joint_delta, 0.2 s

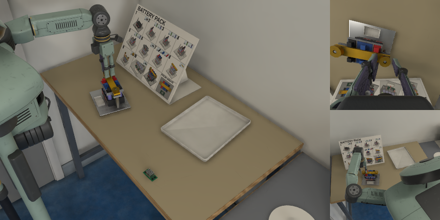R joints -71 109 87 102 71 90 -14, 693 154 117, 0 0 -100, 29 96 0, 38. Torso joints 620. Base. Camera -98 -732 925, 60 44 -67, 59 -81 0

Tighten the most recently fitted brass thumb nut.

R498503502499496497204500 B500500500
